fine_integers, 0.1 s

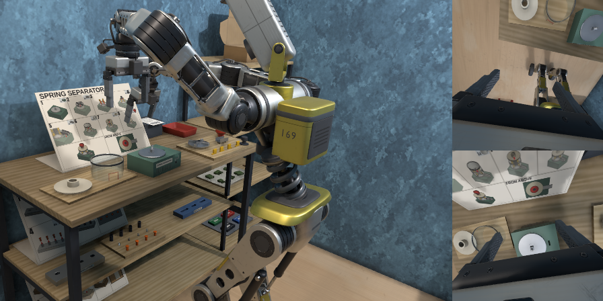R 579 70 188, 30 4 -95, 8 -100 -2, 110. L 321 326 332, 0 0 -100, 0 -100 0, 110. Base. Camera -536 1004 573, 56 -76 -33, -79 -61 8
57856,6991,18751,-30730,-1237,-4760,11000,32069,32597,33166,31406,-11,3,11000,0,0,0

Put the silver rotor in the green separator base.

55380,5694,16792,-31186,-988,-2482,11000,32065,32598,33169,31410,-13,3,11000,1,0,-1
